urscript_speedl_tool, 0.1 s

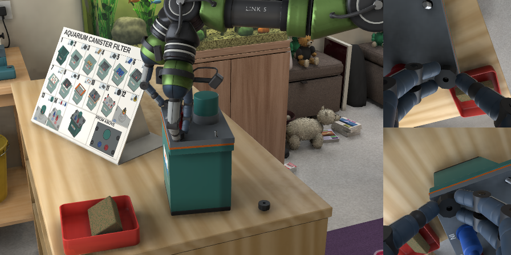R -62 465 1216, 11 99 -7, 99 -12 -9, 16, tips 0 -17 144, 12 16 145, -12 17 146. L -34 462 1040, -2 99 13, -20 12 -97, 17, tips 0 18 145, 12 -16 146, -12 -17 146. Base. Camera 672, -1 40 92, 100 2 0

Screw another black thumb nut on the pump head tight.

speedl(in_tool([0.007, 0.000, 0.008, 0.04, -0.14, 1.32]), a=5) # right
rq_move(255) # right
set_thumb([0.000, -0.005, 0.018]) # right
set_index([0.000, 0.000, 0.000]) # right
set_middle([0.000, 0.000, 0.000]) # right
speedl(in_tool([0.006, 0.004, 0.005, 0.08, 0.17, 1.32]), a=5) # left
rq_move(255) # left
set_thumb([0.000, 0.000, 0.000]) # left
set_index([0.000, 0.000, 0.000]) # left
set_middle([0.000, 0.000, 0.000]) # left
set_base([0.000, 0.000, 0.00])
